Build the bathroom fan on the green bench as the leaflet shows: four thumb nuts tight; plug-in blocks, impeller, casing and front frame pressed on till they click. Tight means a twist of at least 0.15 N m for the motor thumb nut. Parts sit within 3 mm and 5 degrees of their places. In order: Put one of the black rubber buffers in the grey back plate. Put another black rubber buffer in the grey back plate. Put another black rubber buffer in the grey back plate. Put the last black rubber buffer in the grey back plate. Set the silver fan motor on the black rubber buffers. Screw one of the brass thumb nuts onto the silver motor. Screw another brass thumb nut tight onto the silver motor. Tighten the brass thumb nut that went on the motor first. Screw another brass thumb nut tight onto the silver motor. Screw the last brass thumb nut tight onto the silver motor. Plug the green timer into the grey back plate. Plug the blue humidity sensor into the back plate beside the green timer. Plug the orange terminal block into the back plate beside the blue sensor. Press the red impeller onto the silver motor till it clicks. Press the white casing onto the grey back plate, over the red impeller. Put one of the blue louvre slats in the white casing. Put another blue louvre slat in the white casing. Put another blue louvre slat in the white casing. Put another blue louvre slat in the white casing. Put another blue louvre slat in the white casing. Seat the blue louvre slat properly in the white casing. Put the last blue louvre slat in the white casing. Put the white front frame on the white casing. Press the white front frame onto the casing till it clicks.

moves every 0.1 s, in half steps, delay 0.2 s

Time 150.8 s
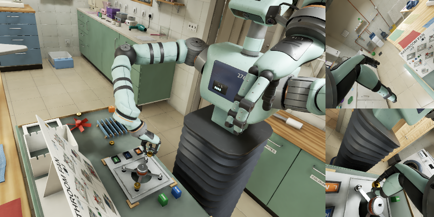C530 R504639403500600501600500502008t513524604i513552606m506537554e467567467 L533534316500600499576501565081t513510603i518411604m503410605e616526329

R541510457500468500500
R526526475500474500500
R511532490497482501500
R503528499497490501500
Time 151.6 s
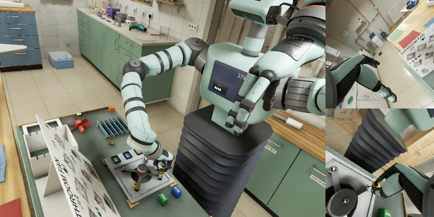C530 R515645390501600500594499535008t513524604i513552606m506537554e480574444 L533534316500600499576501565081t513510603i518411604m503410605e616526329

hold
hold
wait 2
R498498505
hold
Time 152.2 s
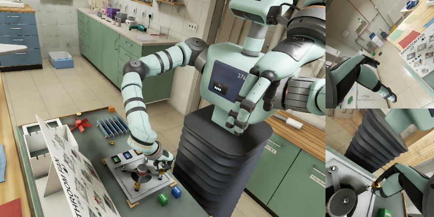C530 R515645389500600500594500535008t513524604i513552606m506537554e480574444 L533534316500600499576501565081t513510603i518411604m503410605e616526329

R500496504
hold
hold
hold
R502498505
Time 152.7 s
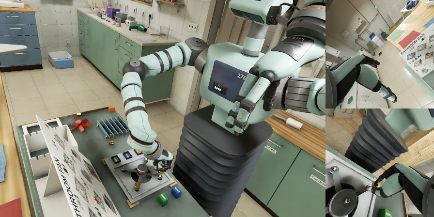C530 R515645390500600500594500535008t513524604i513552606m506537554e479574444 L533534316500600499576501565081t513510603i518411604m503410605e616526329

R504500506
R502502505
R500502504
R500502504
R501502503
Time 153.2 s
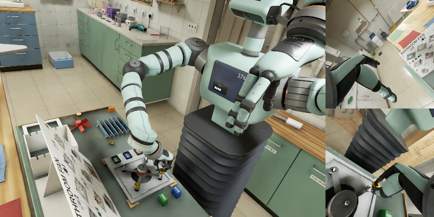C530 R516646390500600500594500535008t513524604i513552606m506537554e479575445 L533534316500600499576501565081t513510603i518411604m503410605e616526329

R501502503
R501502503
R499504502
R501496503
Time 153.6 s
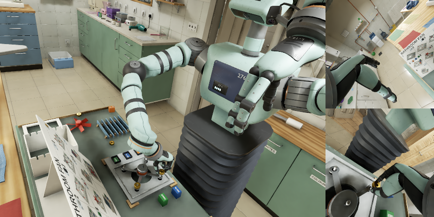C530 R516647390500600500594500535008t513524604i513552606m506537554e480575445 L533534316500600499576501565081t513510603i518411604m503410605e616526329

hold
R499498502
hold
hold
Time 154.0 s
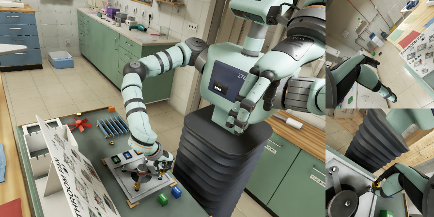C530 R516647390500600500594500535008t513524604i513552606m506537554e480575445 L533534316500600499576501565081t513510603i518411604m503410605e616526329

hold
R500492504
R500488504
R501488503
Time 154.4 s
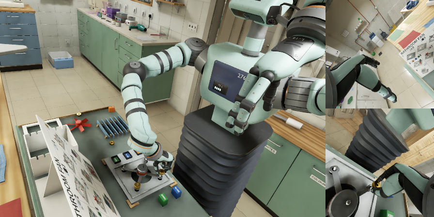C530 R515647390500600500594500535008t513524604i513552606m506537554e480575445 L533534316500600499576501565081t513510603i518411604m503410605e616526329

R499490502
hold
hold
R501498503
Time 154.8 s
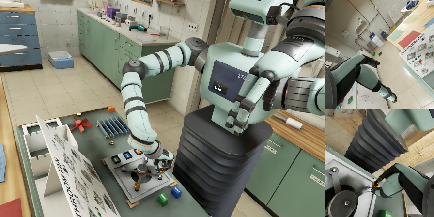C530 R515645390500600500594500535008t513524604i513552606m506537554e479574445 L533534316500600499576501565081t513510603i518411604m503410605e616526329

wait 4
R499498502
R499500502
R501504503
R501506503
R501506503
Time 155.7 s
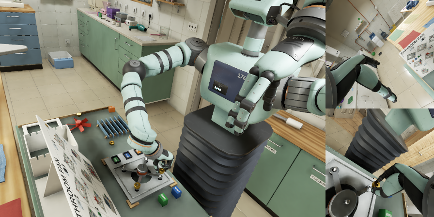C530 R515645390500600500594500535008t513524604i513552606m506537554e479575445 L533534316500600499576501565081t513510603i518411604m503410605e616526329

R501504503
R499504502
R501506503
R501508503
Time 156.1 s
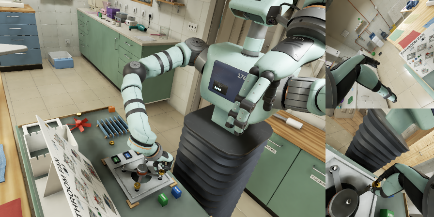C530 R515647390500600500594500535008t513524604i513552606m506537554e480576445 L533534316500600499576501565081t513510603i518411604m503410605e616526329

R501508503
R501506503
R503502503
R501496503
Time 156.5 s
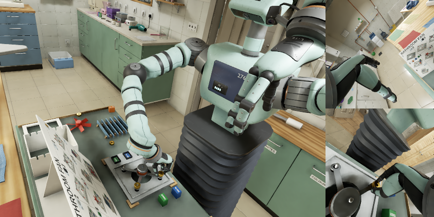C530 R515649390500600500594500535008t513524605i513552606m506537554e480577444 L533534316500600499576501565081t513510603i518411604m503410605e616526329

R501496503
hold
hold
hold
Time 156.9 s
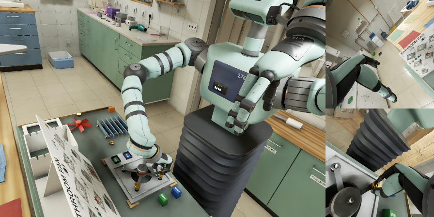C530 R515649390500600500594500535008t513524605i513552606m506537554e480577444 L533534316500600499576501565081t513510603i518411604m503410605e616526329

hold
R502496505500514500500t501516495i502485495m500501499
R502496505500532500500t501518494i502484494
R502498505500552500500
R500496504500566500500t503518494
R500496504500572500500e471486546
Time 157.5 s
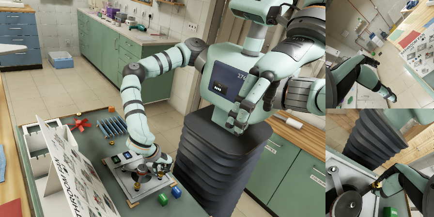C530 R515649390500600500596500528008t512523605i513551606m506538553e479577447 L533534315500600499576501565081t513510603i518411604m503410605e616526329

R500496504498574499500
R500496504498572499500
R500498504500572500500
R500498504500574500500e490440502
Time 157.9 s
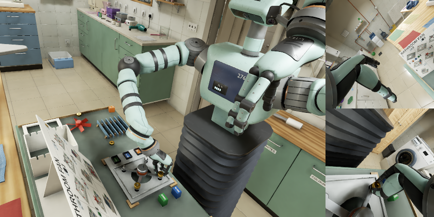C530 R515649390499600500596501472008t511524604i513551605m506538553e472575457 L533534316500600499576501565081t513510603i518411604m503410605e616526329

R500498504497572501500
R502496505498556499500
R504496506499540497500
R504498506501538498500
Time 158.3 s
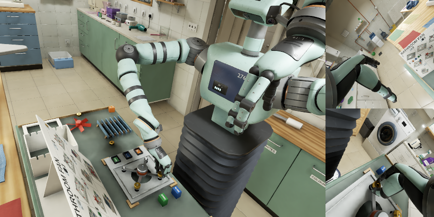C530 R515650390499600501572501430008t511525604i513552606m506538553e471561456 L533534316500600499576501565081t513510603i518411604m503410605e616526329

R499496506500542500500
R499498506499554502500t506517495i503483494
R500498504499566502500
R500496504499574502500t505515495i503481493
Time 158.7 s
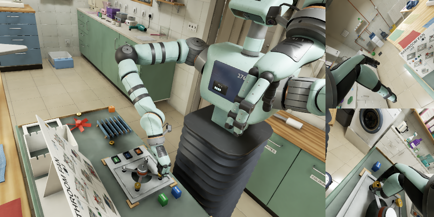C530 R515649390501600501542501409007t511526604i513553606m506538553e469568463 L533534315500600500576501565081t513510603i518411604m503410605e616526329

R500496504497574501500
R501498503497574501500t503514496
R500498504499574502500e529554480
R502496505499574502500
